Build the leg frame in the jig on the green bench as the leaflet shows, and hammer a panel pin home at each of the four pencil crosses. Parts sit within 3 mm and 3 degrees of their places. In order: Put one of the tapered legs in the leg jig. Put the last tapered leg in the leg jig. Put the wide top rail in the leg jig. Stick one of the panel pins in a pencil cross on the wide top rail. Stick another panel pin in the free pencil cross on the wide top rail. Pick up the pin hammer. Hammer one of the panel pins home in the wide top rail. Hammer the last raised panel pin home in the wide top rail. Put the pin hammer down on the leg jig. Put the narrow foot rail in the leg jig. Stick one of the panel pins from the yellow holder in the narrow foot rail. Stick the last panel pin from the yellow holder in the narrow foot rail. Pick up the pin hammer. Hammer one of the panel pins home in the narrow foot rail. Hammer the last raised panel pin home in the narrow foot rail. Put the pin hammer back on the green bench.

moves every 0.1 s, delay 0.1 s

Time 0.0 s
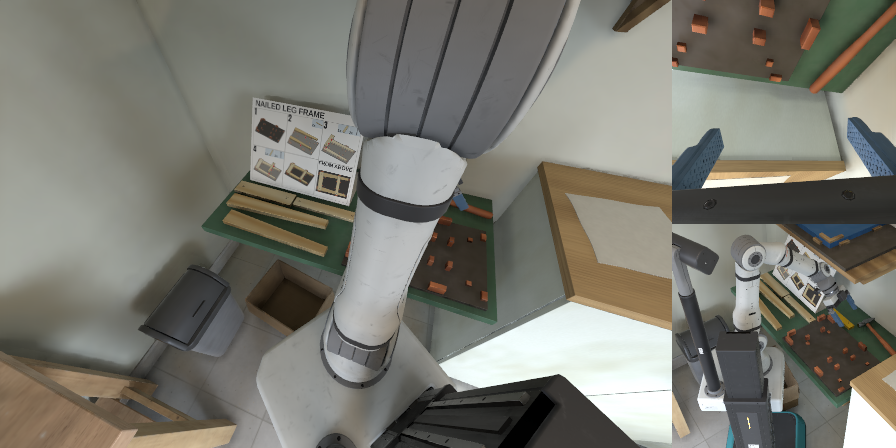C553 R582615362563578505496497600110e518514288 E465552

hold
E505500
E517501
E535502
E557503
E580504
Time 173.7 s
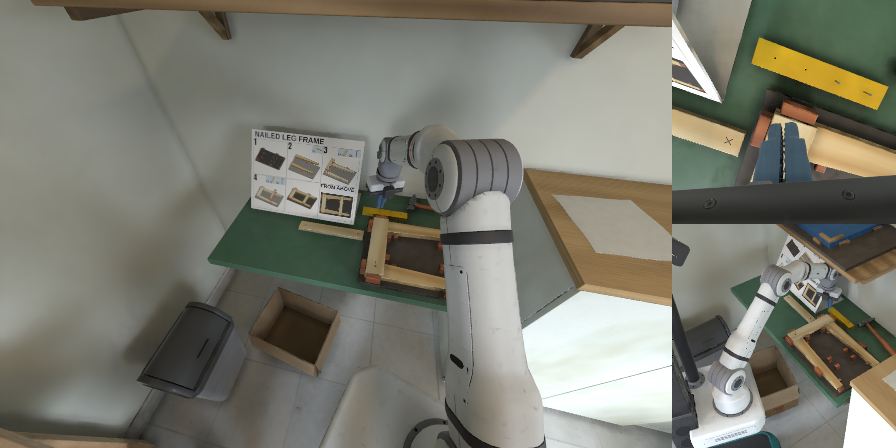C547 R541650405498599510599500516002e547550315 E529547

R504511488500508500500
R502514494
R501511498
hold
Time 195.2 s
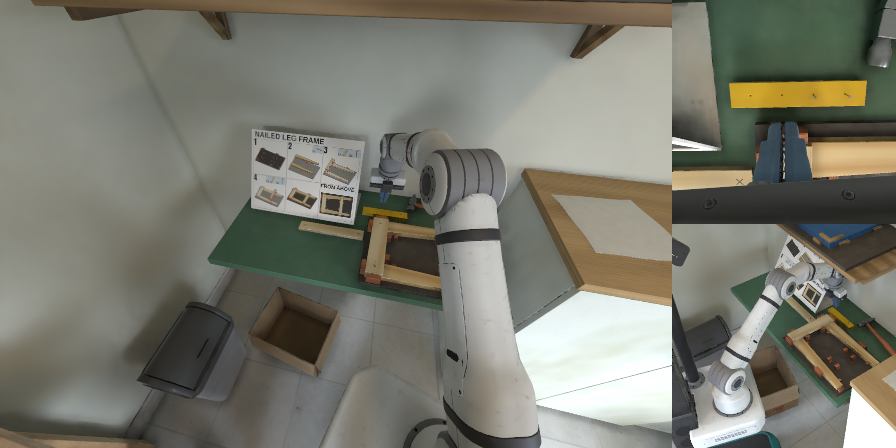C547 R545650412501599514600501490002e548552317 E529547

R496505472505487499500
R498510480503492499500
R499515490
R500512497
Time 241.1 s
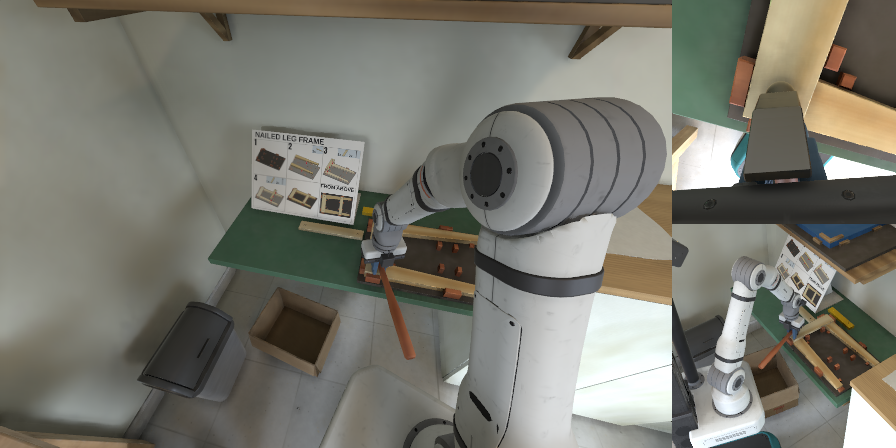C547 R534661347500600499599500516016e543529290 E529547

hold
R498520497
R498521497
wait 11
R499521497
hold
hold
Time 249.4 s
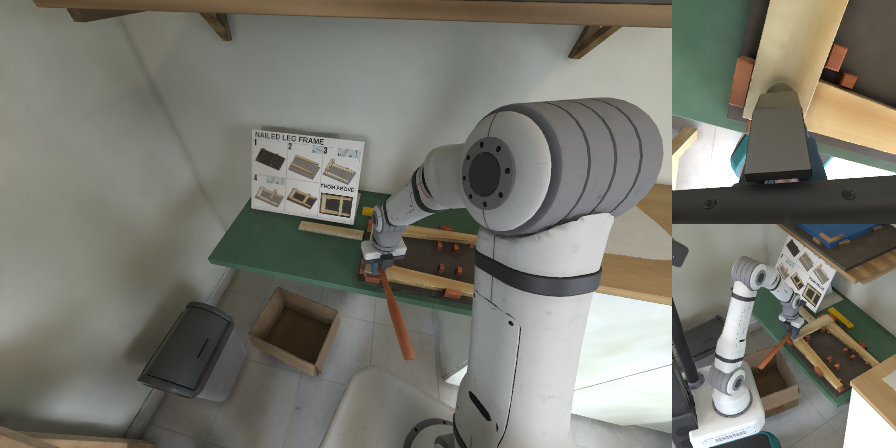C547 R534662347500600499599500516016e543529290 E529547

hold
hold
R498521497
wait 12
R498514499495499500500
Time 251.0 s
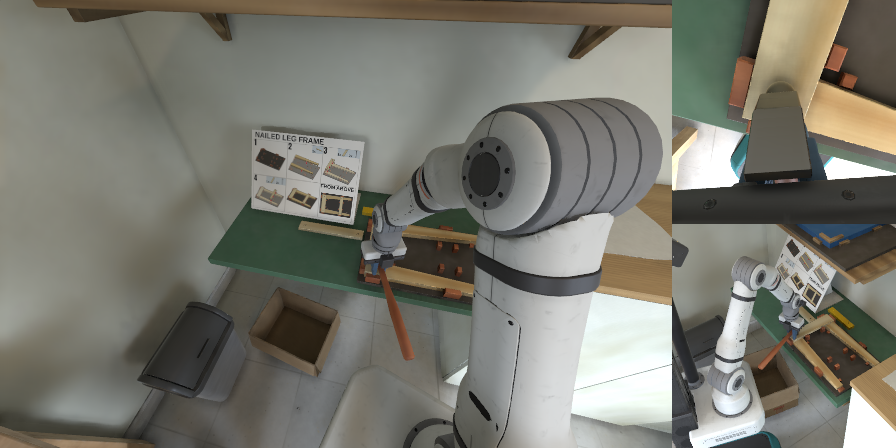C547 R534662347500600499599500516016e543529291 E529547

R498507501497499500500
R497499502499500500500
R497491504501500500500
R498481503
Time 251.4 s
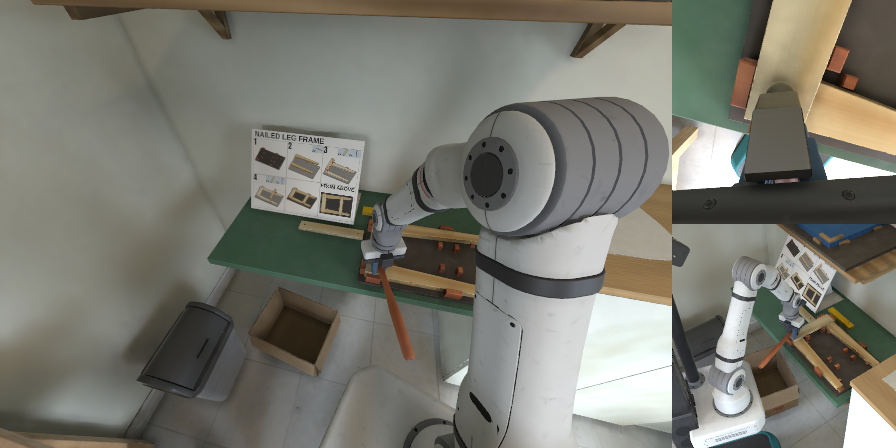C547 R534660347500600499599500516016e543528288 E529547

R500472502
R501469510501500501500
R504469521501501500500
R507477535500502500500
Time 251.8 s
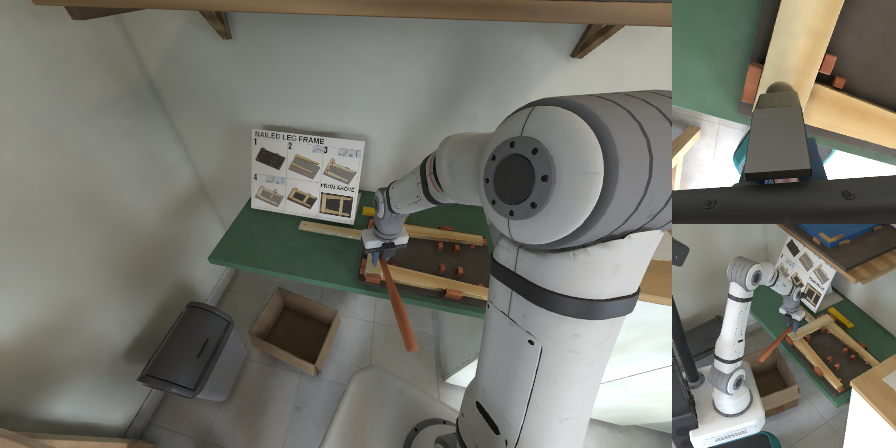C547 R534649351500600500599500516016e545526283 E529547

R508488543500503500500
R509497548500504500500
R510499548501504500500
R510499548501504500500
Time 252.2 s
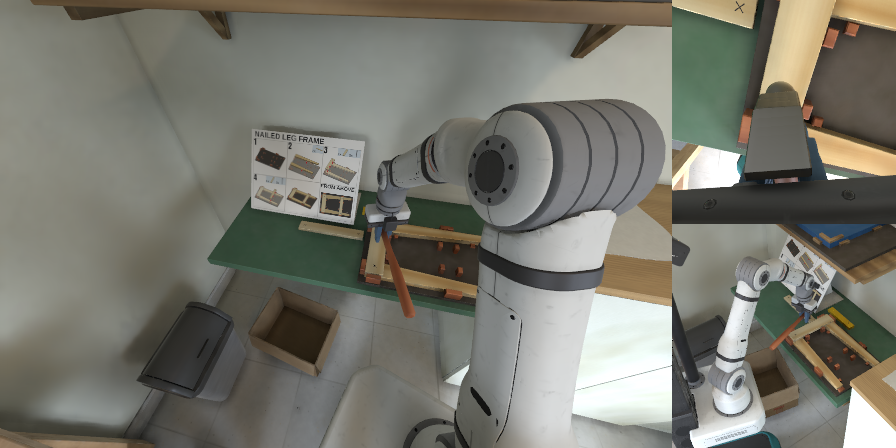C547 R538646370500600499599500511016e546532294 E529547

R510499548501504500500
R510499548501503500500
R510499546501502500500
R508499537501502500500
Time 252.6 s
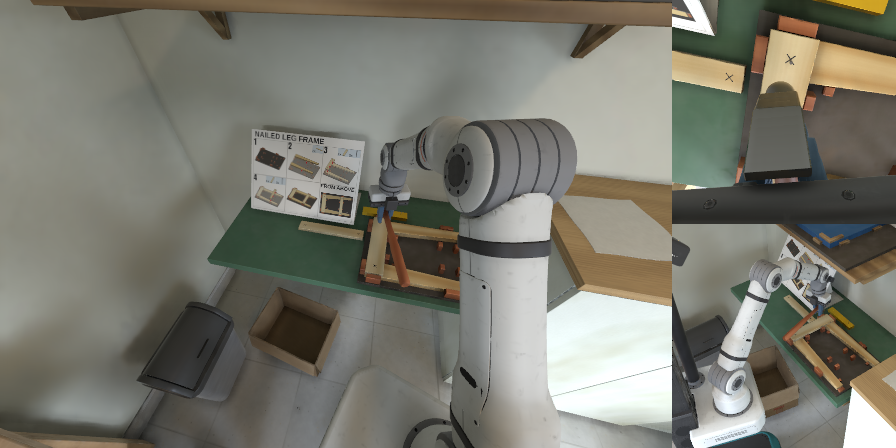C547 R542646389500600500600500507016e547542307 E529547

R506500527
R502499514
hold
hold
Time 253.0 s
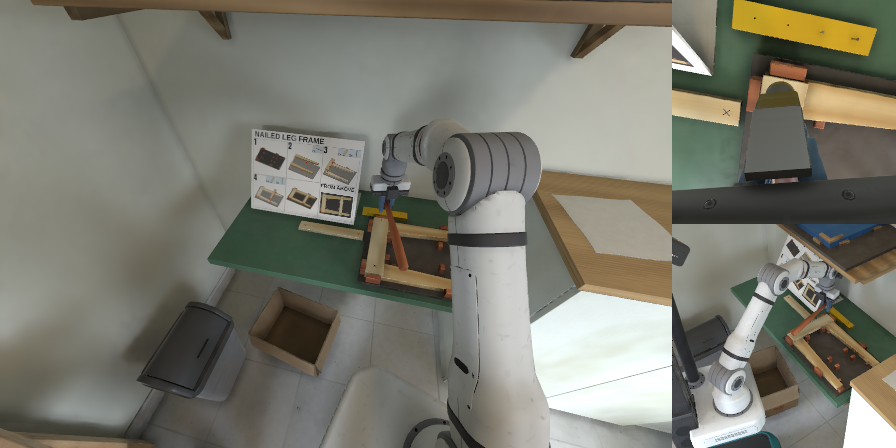C547 R543646397500600500600500505016e548547312 E529547

hold
hold
hold
R501532487
R501553479
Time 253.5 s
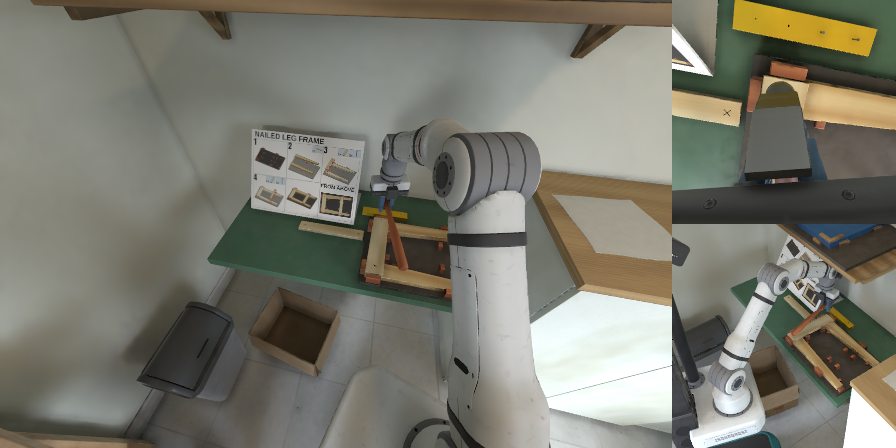C547 R543650396500600501600500505016e548547312 E529547

R501512491
R500457509
R501492505
R502543490
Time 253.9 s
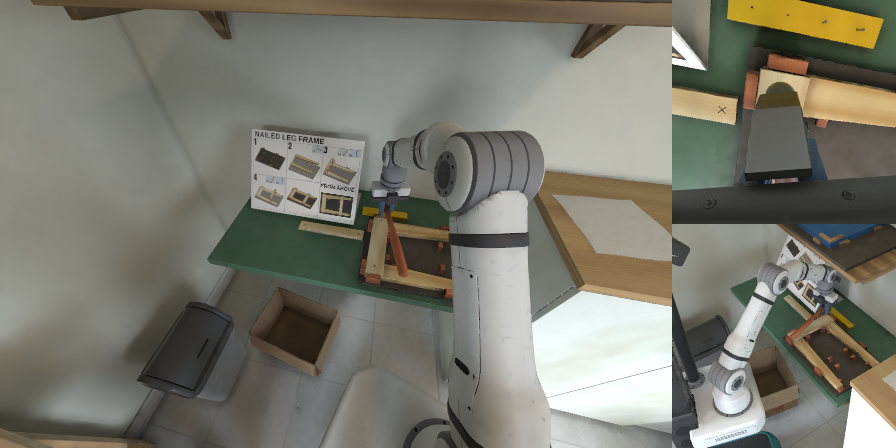C547 R544647395500600501600500505016e548546311 E529547

R501504502
R499424525
R499466512
R500564478
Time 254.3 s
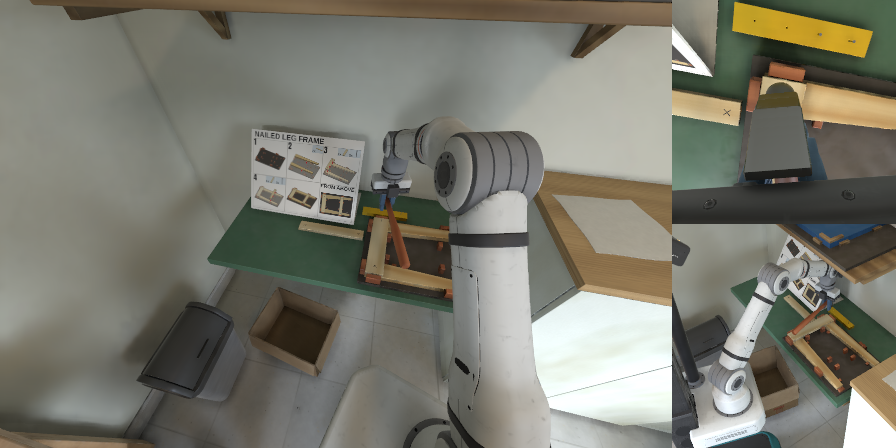C547 R544640398500600501600500505016e548546311 E529547

R499563478
R496453512
R494427519
R494497498
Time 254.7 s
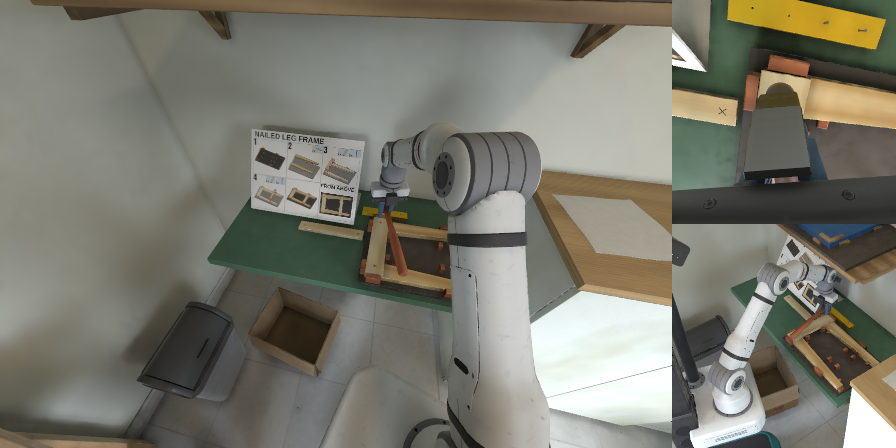C547 R543643397500600501600500505016e548546311 E529547

R497563479
R499556484
R501521494
R502505498
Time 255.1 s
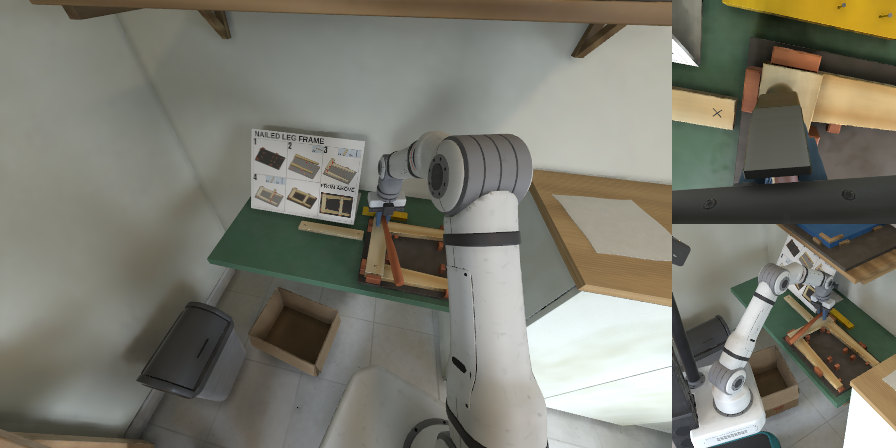C547 R542659392500600501600500506016e547548313 E529547

R502504498
hold
hold
R503453516
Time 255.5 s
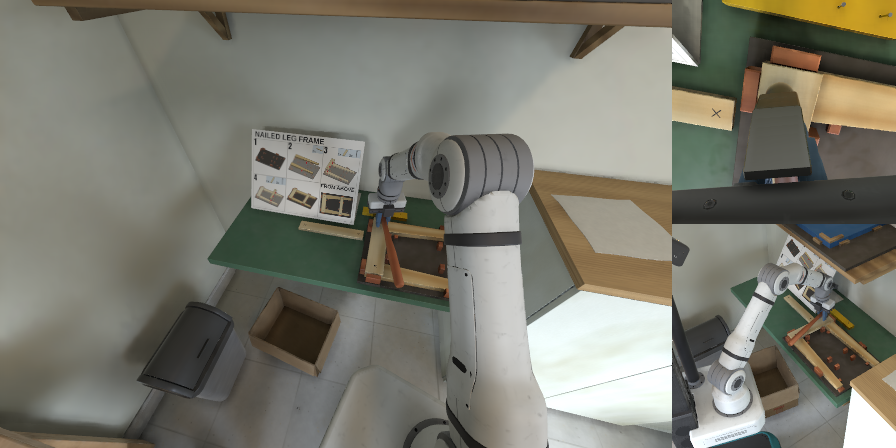C547 R542659392499600502600501506016e547548313 E529547

R504420526
R502483508
R499581477
R498548489
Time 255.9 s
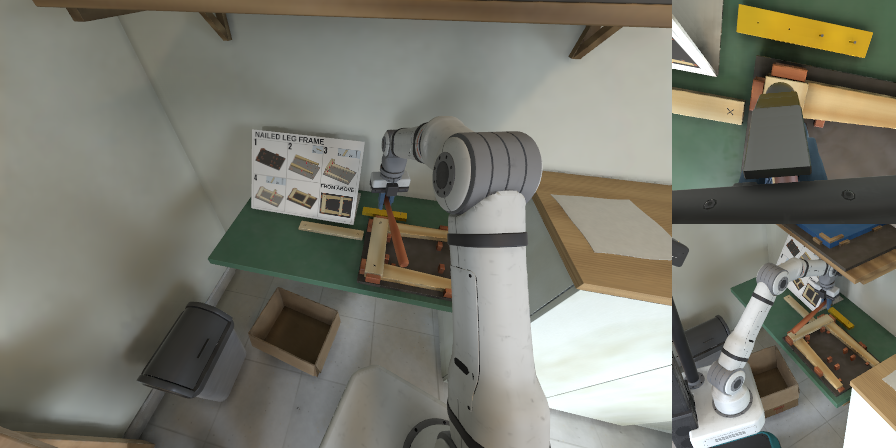C547 R543650396500600500600500505016e548546313 E529547

R500433521
R500502501500500500500
R500499503
hold
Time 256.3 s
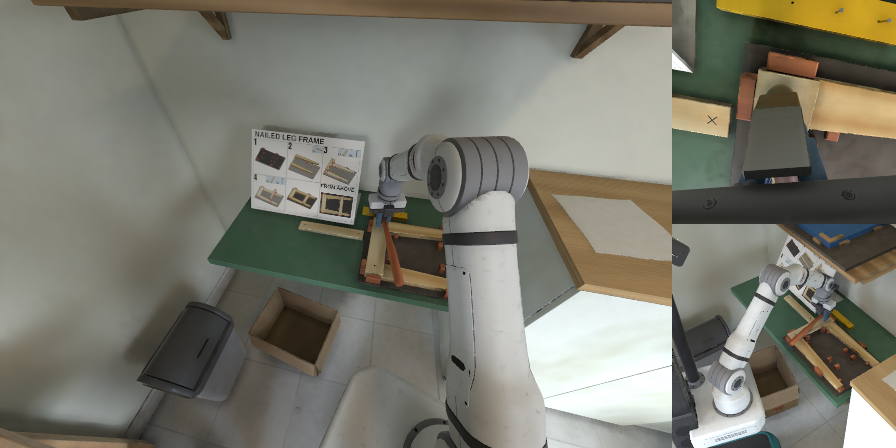C547 R543661393500600502600500505016e547549314 E529547

hold
hold
R500447513499500500500
R501413521498500500500
R503477503
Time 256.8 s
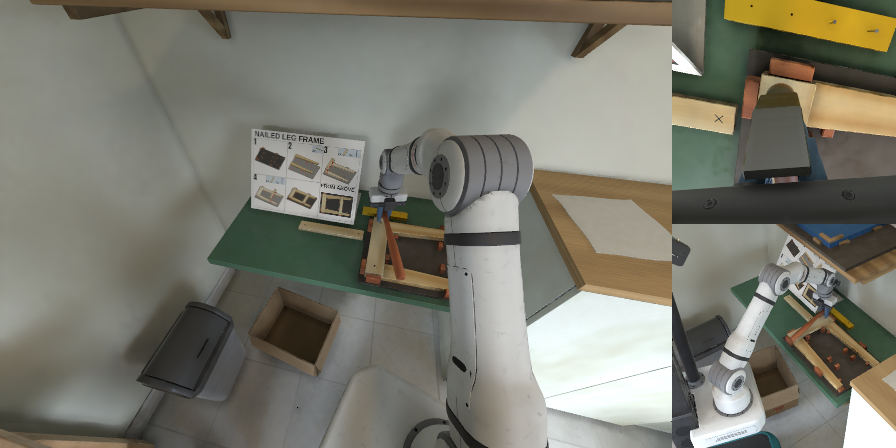C547 R543643398500600501600500505016e548546311 E529547

R505571478
R503536493
R500430523
R499439515
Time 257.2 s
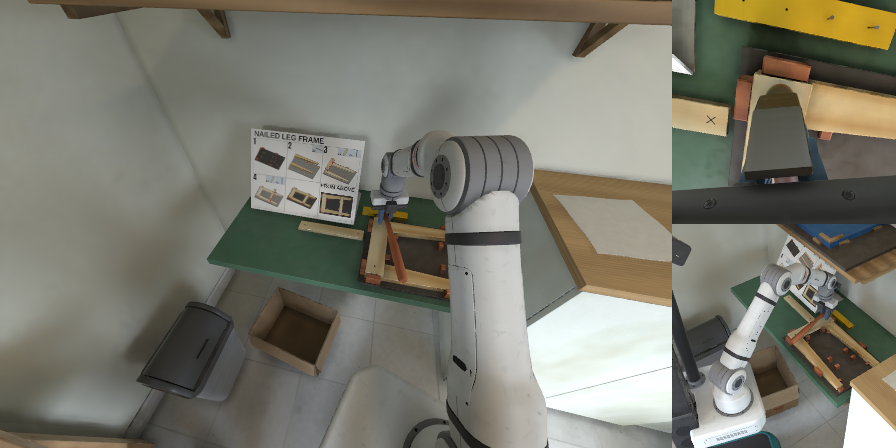C547 R544653395499600501600501506017e548549313 E529547

R499531486
R500576476
R499548485
R499514494
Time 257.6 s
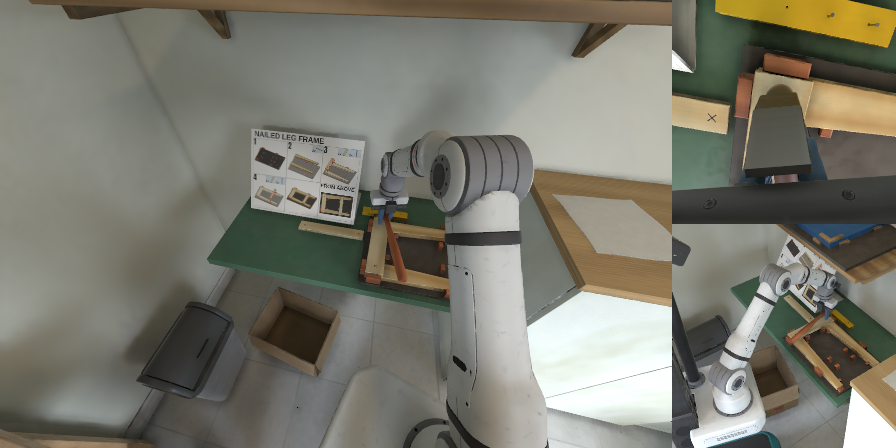C547 R544661392500600500600500505016e548549314 E529547

R499505497
R499505498
hold
hold
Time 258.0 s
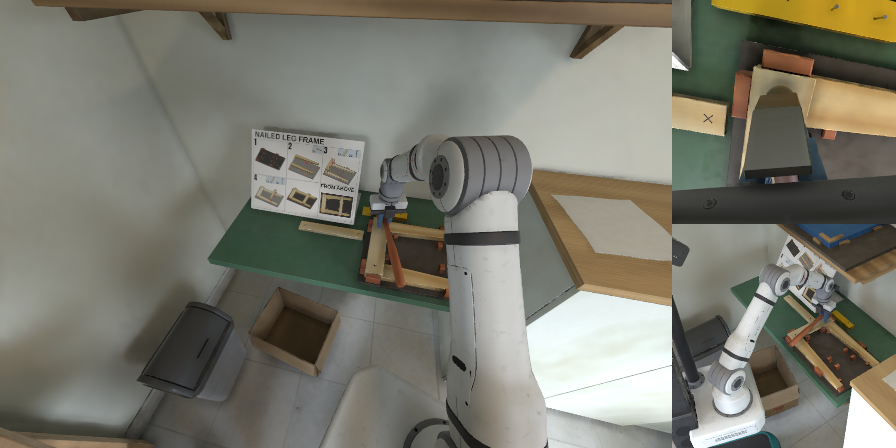C547 R544661393500600503600500505016e548549314 E529547

R499508497496500500500
R499512496495500500500
R499518494494500500500
R500523492493499500500
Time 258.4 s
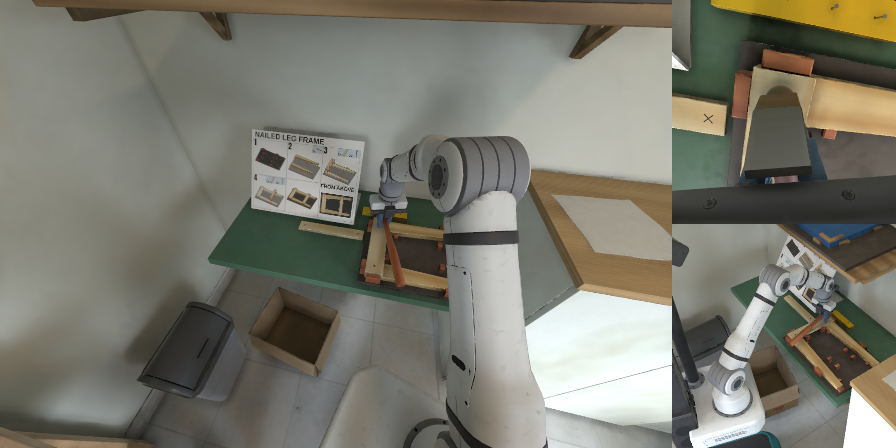C547 R543661393500600502600500505016e548549315 E529547

R500524492
hold
hold
hold
hold
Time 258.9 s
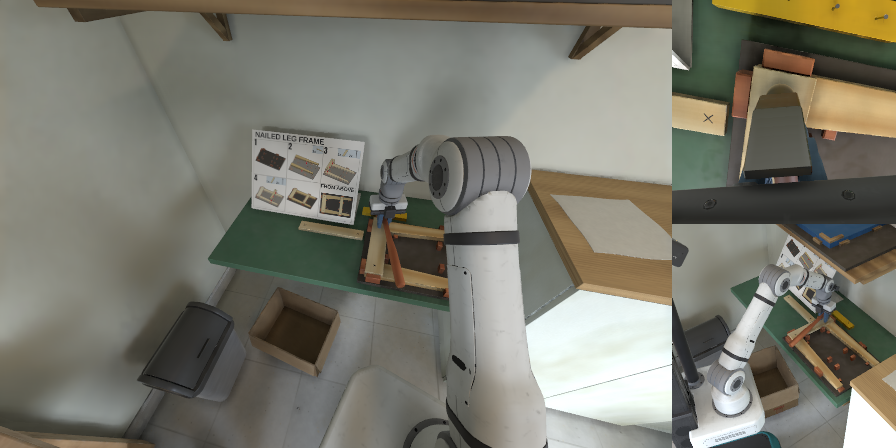C547 R544661394499600503600501506016e548549315 E529547

R500525492491500499500
R499526491490500499500
R499527491
R499528491490500499500
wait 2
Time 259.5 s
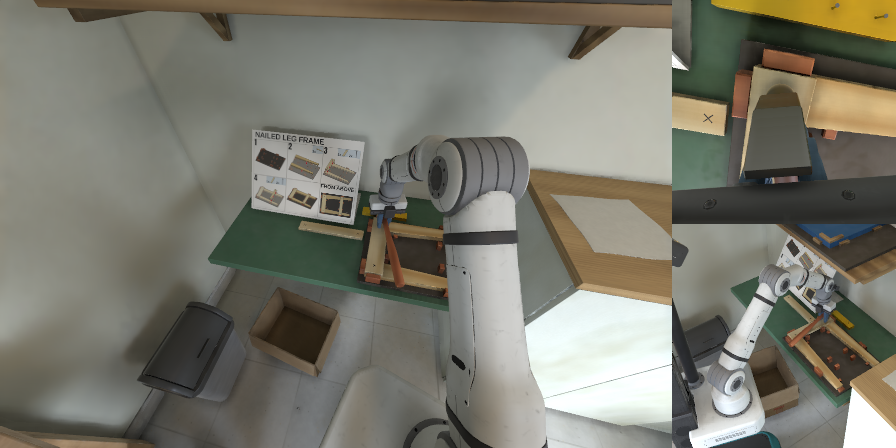C547 R543661394500600502600500505016e548550316 E529547

hold
hold
hold
R499529491
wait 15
R500528491
hold
hold
hold
hold
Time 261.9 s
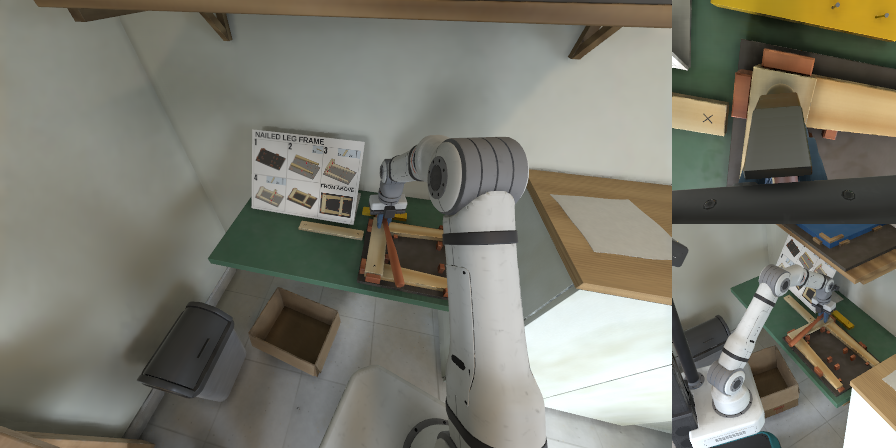C547 R543661394500600502600500505016e548550316 E529547

R499529491
hold
hold
hold
hold
hold
hold
R500529491
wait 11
R499529491
hold
hold
hold
hold
hold
hold
hold
hold
hold
R500529491
hold
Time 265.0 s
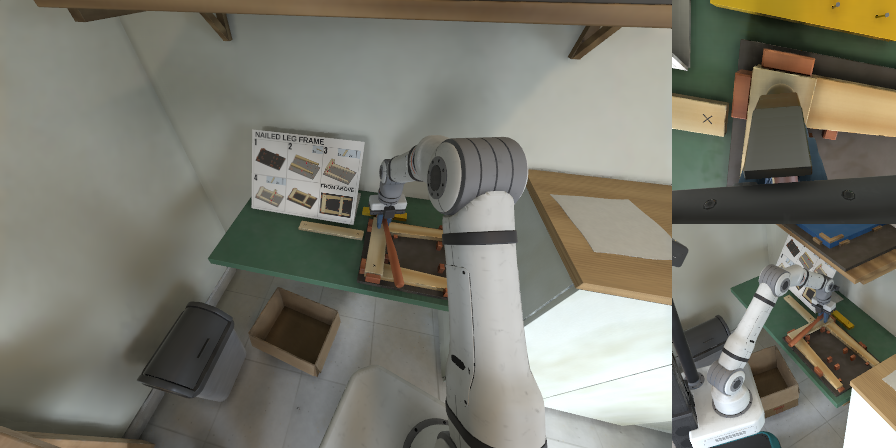C547 R543662394500600502600500505016e548550316 E529547

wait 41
R499529491
hold
R500529491
hold
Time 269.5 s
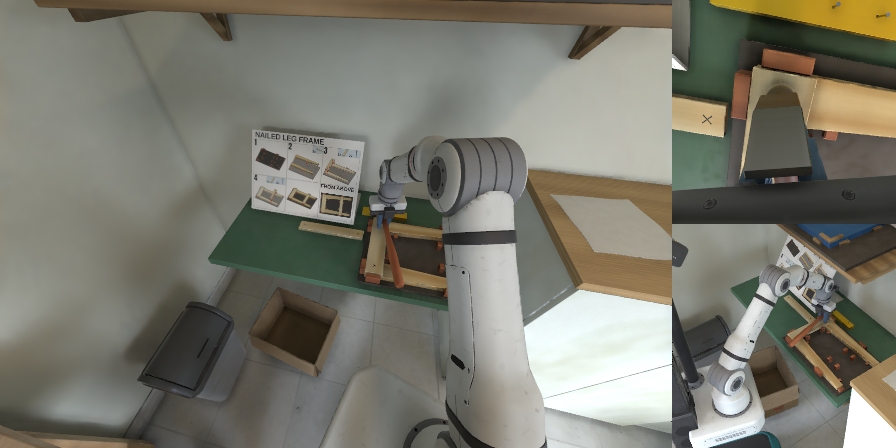C547 R543662394500600502600500505016e548550316 E529547

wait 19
R499528491
hold
hold
hold
hold
hold
hold
R500528491
hold
hold
hold
hold
hold
hold
hold
hold
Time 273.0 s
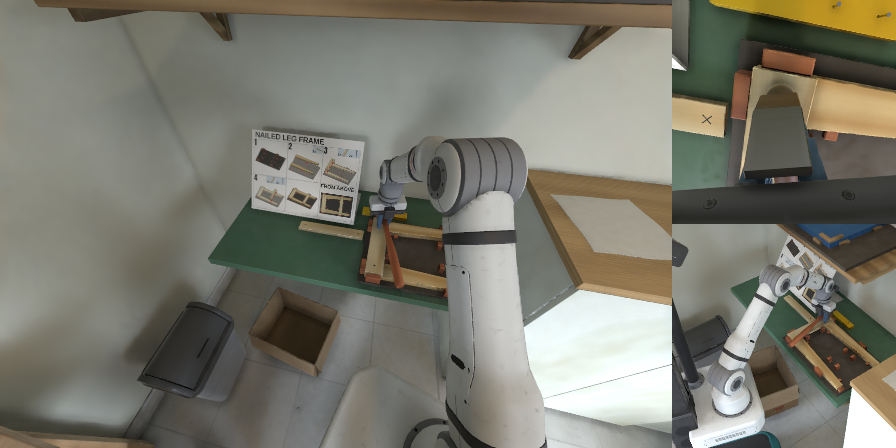C547 R543662394500600502600500505016e548550316 E529547

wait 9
R500529491
hold
hold
hold
hold
R500529490
hold
hold
hold
hold
R500529491
hold
hold
hold
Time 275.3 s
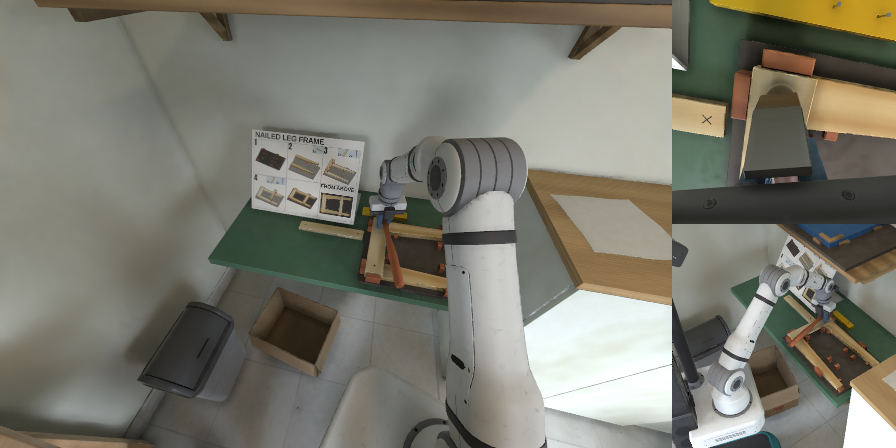C547 R543662394500600502600500505016e548550316 E529547

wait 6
R500520493492500500500
R500510496494500500500
R500500498496500500500
R499491500499500499500
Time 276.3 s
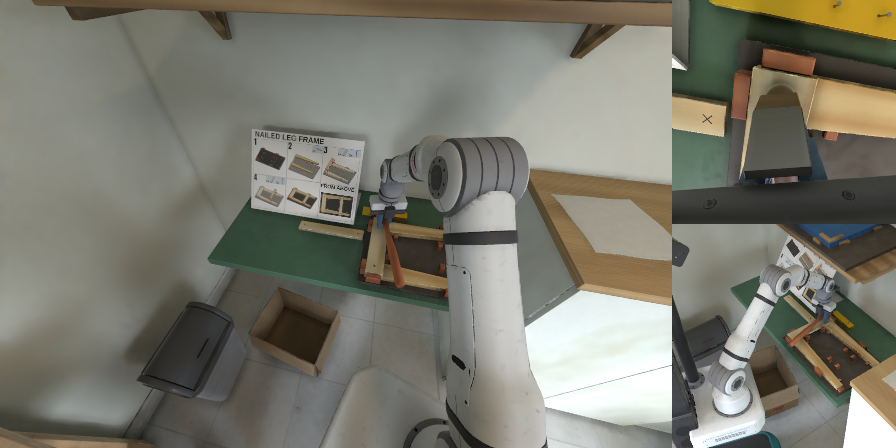C547 R543662392499600500600501505016e548550314 E529547

R499482500
R499474497501499500500
R496475483
R492480469
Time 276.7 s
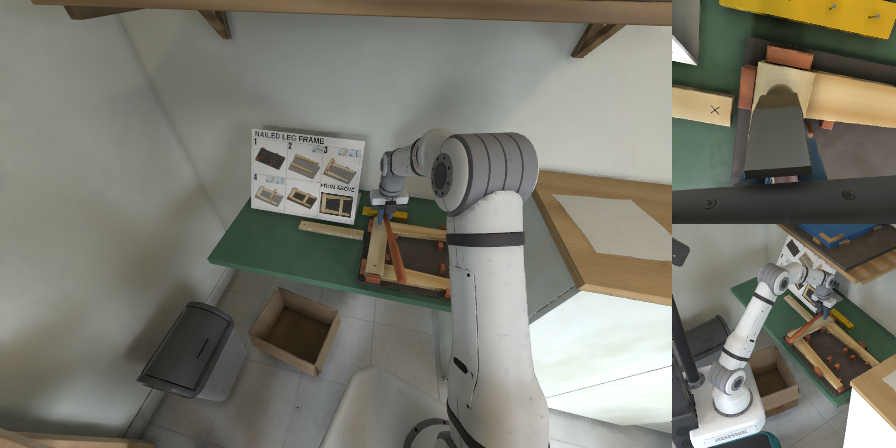C547 R543654390500600500600500506016e547545310 E529547

R490487458500498500500
R491494455500497500500
R492498454499496500500
R490499454499496500500
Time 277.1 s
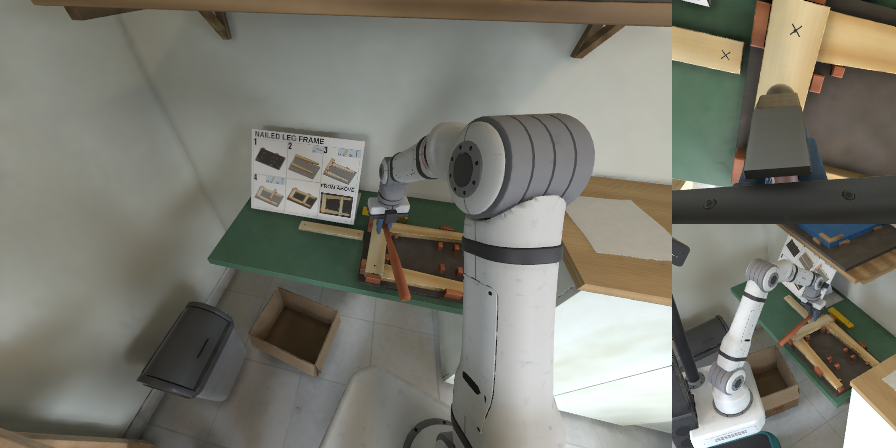C547 R539651375500600501600500509016e546537300 E529547

R490499454500496500500
R491500454500496500500
R491504456
R491508461499497500500
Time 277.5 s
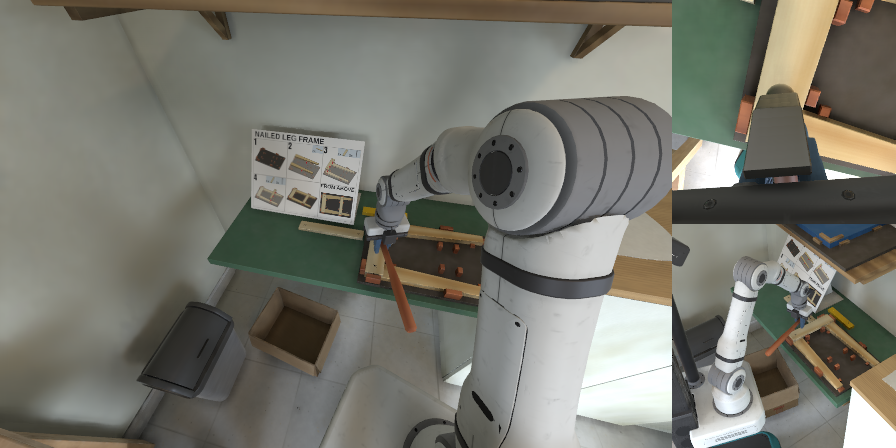C547 R535651356500600501599500514016e545529288 E529547

R494513475
R497516489
R499512497
R500504499
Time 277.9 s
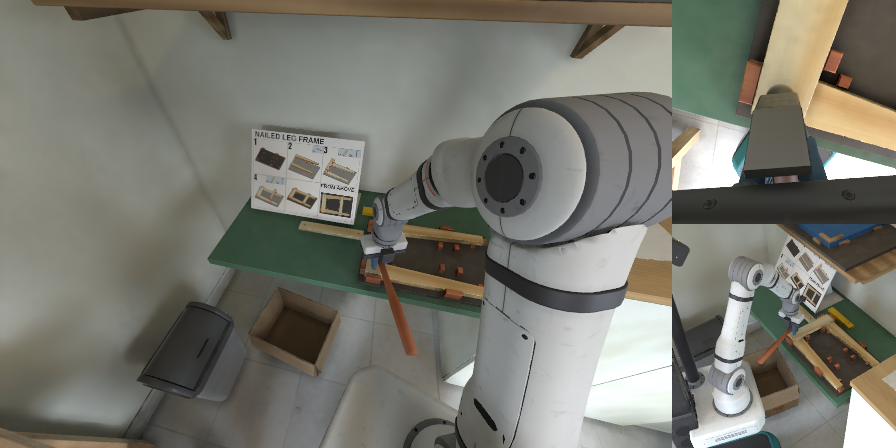C547 R533657347500600500599500516016e544527285 E529547

hold
hold
R499505503503500501500
R499511505505500501500
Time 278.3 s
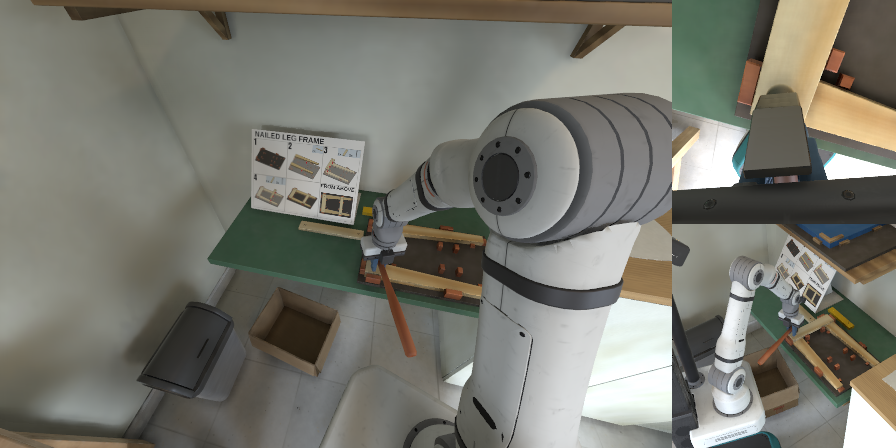C547 R533657347500600500599500516016e544527286 E529547

R500515502
R501514498499500500500
R502512496497500499500
R502514496496500499500
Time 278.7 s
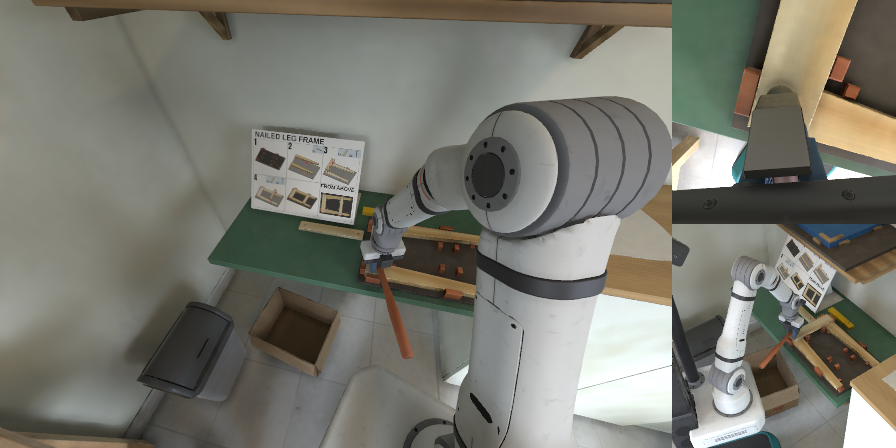C547 R533662349499600505599501517016e543529289 E529547

R502515495495500499500
hold
hold
hold
hold
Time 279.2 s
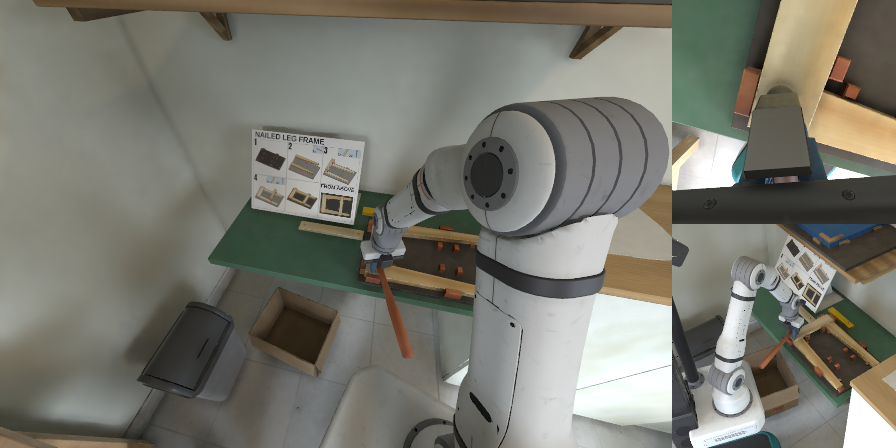C547 R533662349499600505599501517016e543529289 E529547

R501518495494500499500
R501521494
hold
R501522494493500499500
R501522493
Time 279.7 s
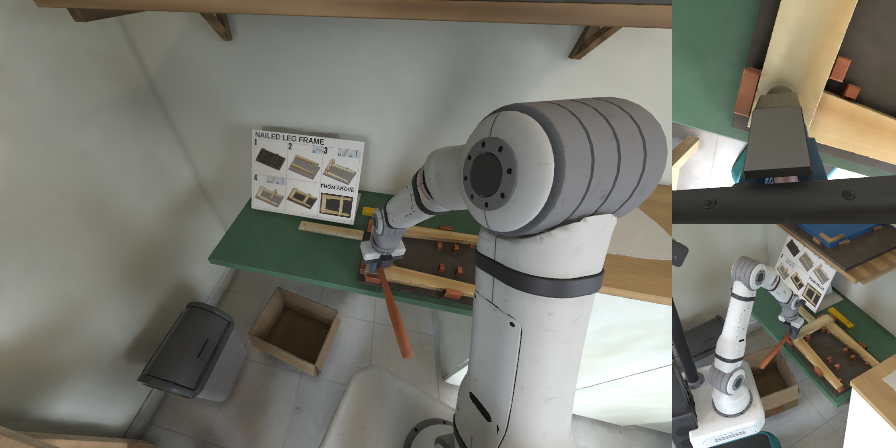C547 R533662349498600505599501517016e543529290 E529547

hold
hold
hold
hold
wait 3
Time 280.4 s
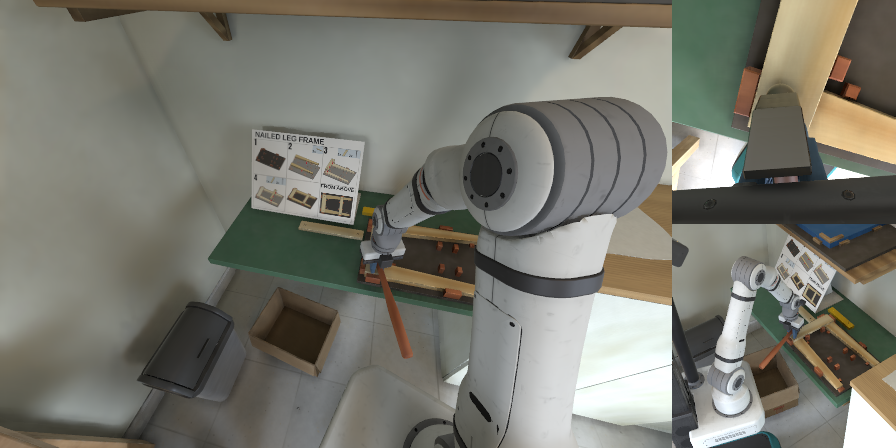C547 R533662349498600505599501517016e543529290 E529547

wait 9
R502522494
R502523494
hold
hold
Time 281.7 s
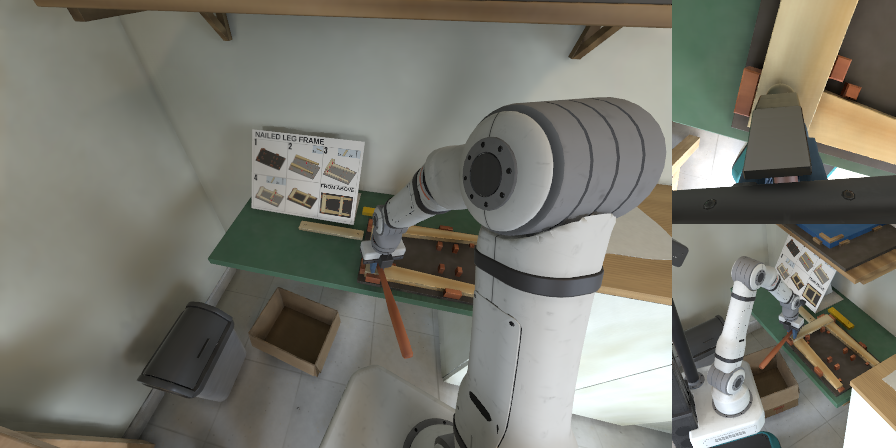C547 R533662349498600504599501517016e543529290 E529547

R502523494493500498500
hold
hold
hold
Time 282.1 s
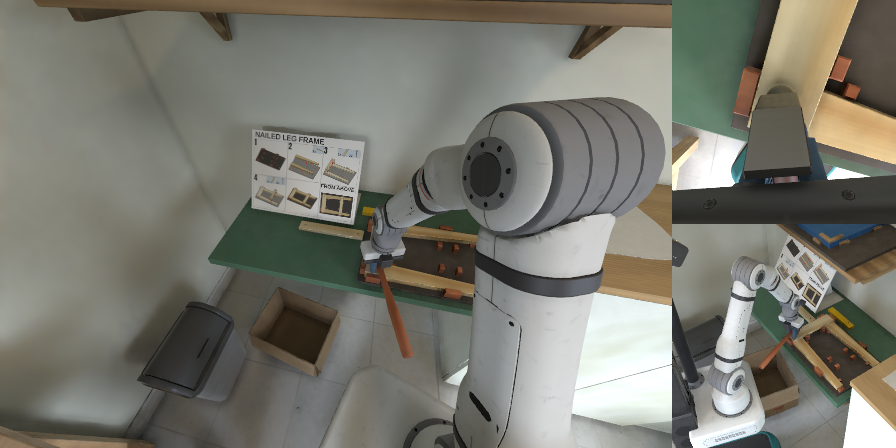C547 R533662349499600505599501517016e543529290 E529547

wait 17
R501524495
hold
hold
hold
hold
hold
hold
hold
hold
hold
hold
hold
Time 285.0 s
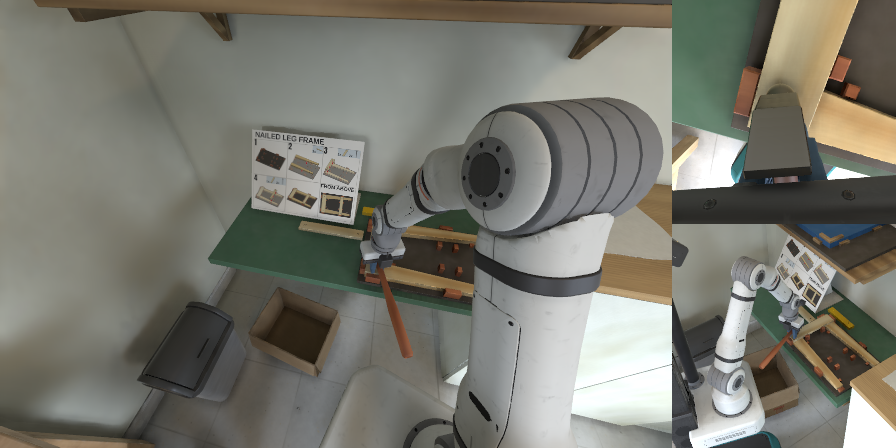C547 R533662349499600504599500517016e543529290 E529547

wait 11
R501517496495500499500
R501509498497500500500
R500502499499500500500
R501495501500500500500
R505488504501501500500
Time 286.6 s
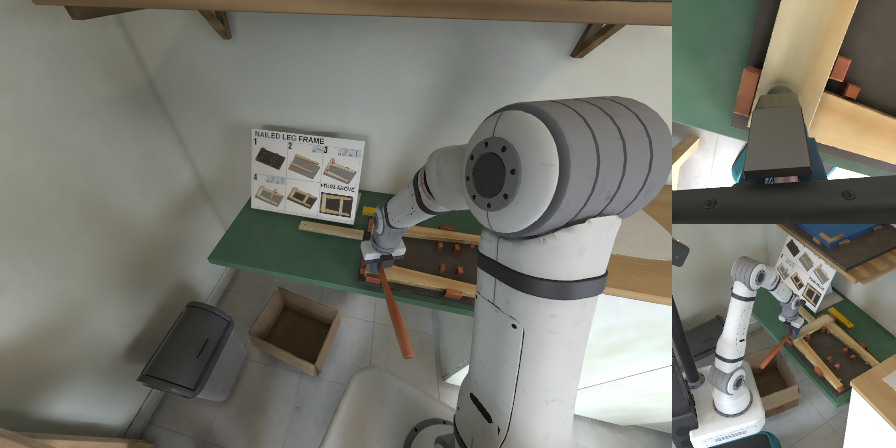C547 R533662348498600504599501517016e543529288 E529547

R512483509502502500500
R522487514502506500500
R531494520502509500500
R536497523503511500500
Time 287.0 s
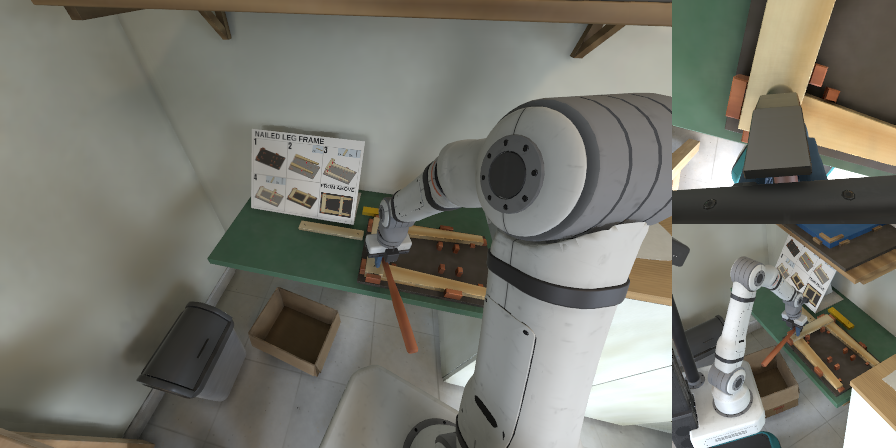C547 R540657353499600507599500511016e547528287 E529547

R537497523504511499500
R537497524504512499500
R538499525503512500500
R538500526503512500500
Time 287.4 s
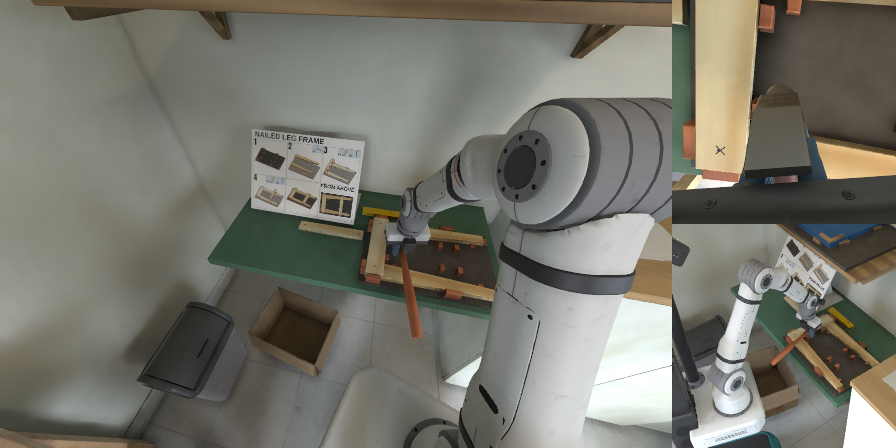C547 R553656361500599511600500497016e552529290 E529547

R536502525504512499500
R531511522504510499500
R525522518502507499500
R514527510501503500500
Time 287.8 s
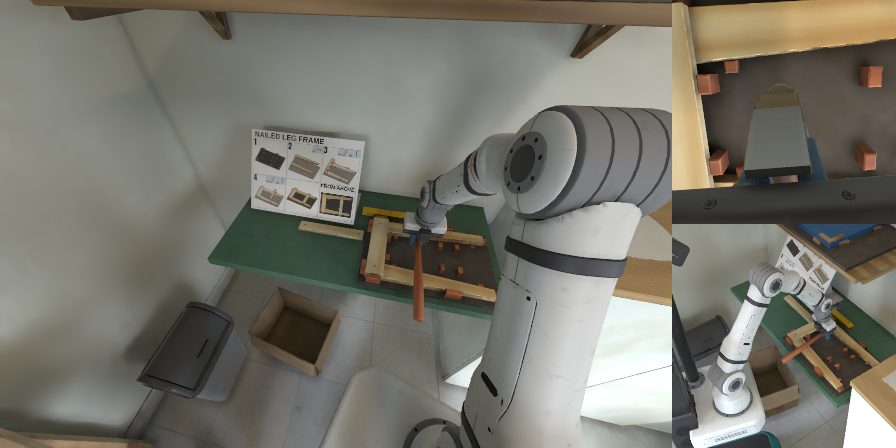C547 R569660372503599515598501480016e559535299 E529547

R504526504
R499519500
R498513500
R499506500
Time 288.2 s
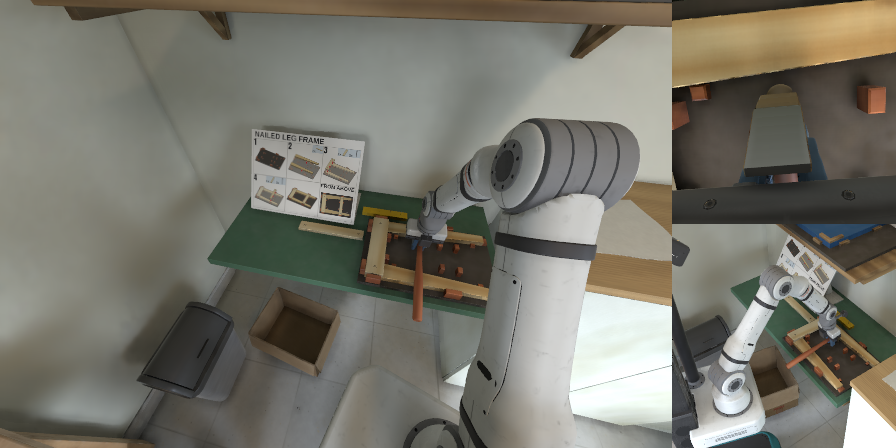C547 R571669374503599515598501478016e561539304 E529547

hold
hold
R500499500
hold
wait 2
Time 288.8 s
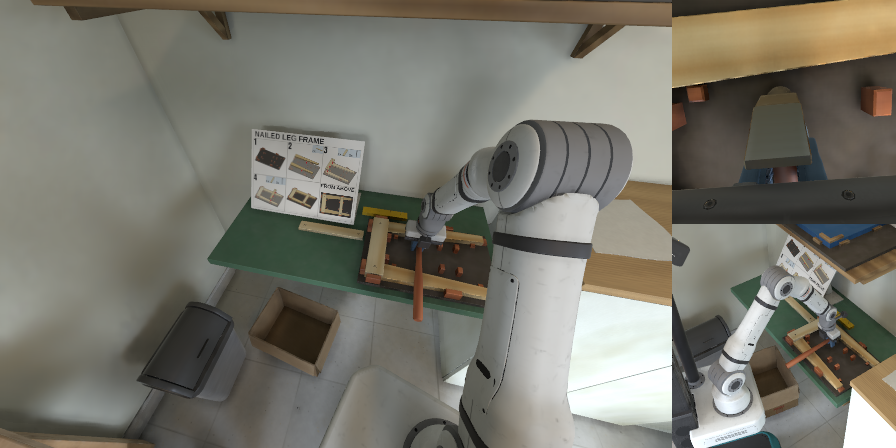C547 R571670374503599515598501478016e561540304 E529547

R500498500
hold
hold
hold
R500500499500500500515
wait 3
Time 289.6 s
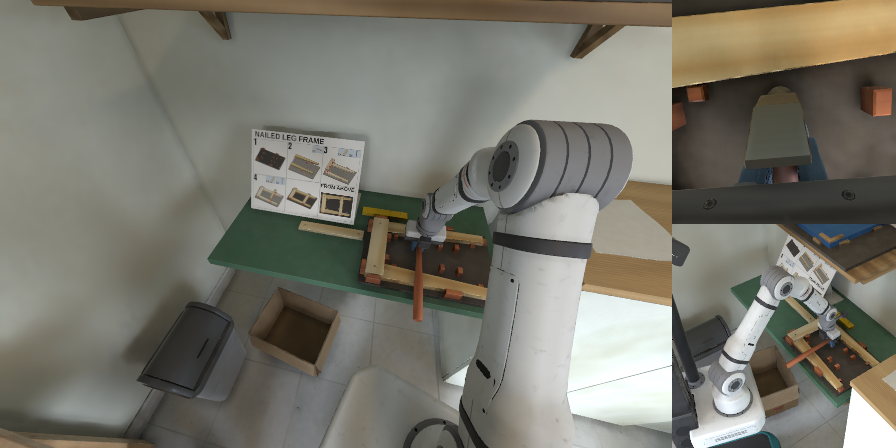C547 R571670374503599515598501478026e561540304 E529547

hold
hold
hold
R499497499
R498492497
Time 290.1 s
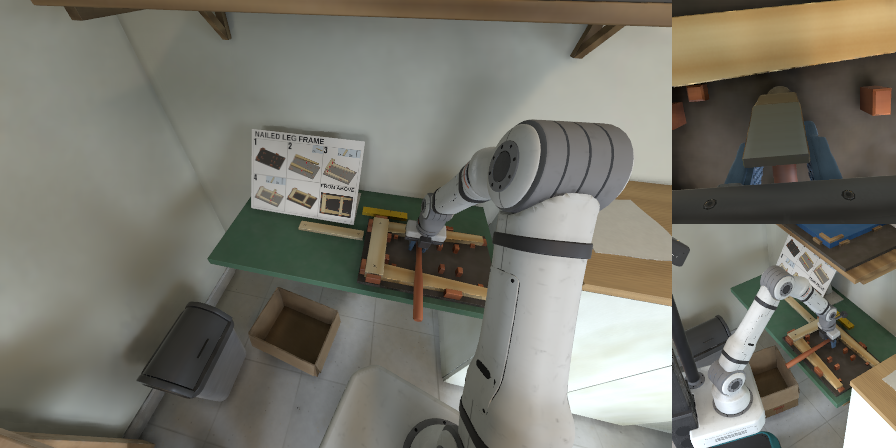C547 R571670374503599515598501478031e561540304 E529547

R498482496
R498472496
R497464495
R497459493
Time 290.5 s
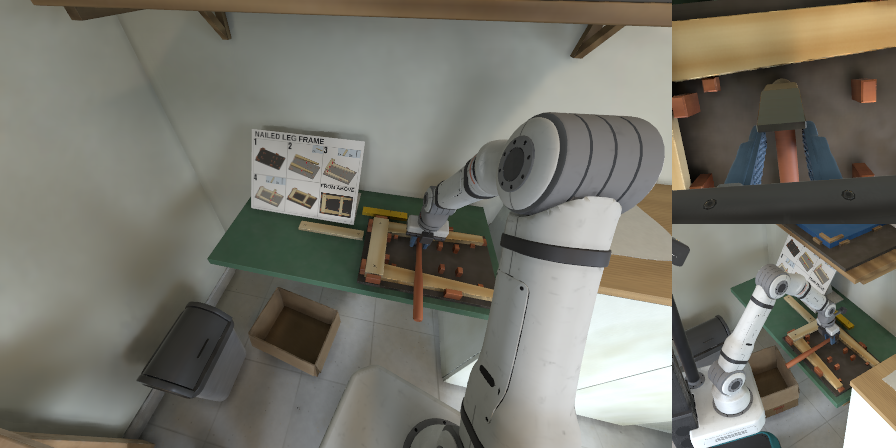C547 R570661373503599516598501478031e560536300 E529547

R497458492
R498459493
R499465496
R497470499500501500524
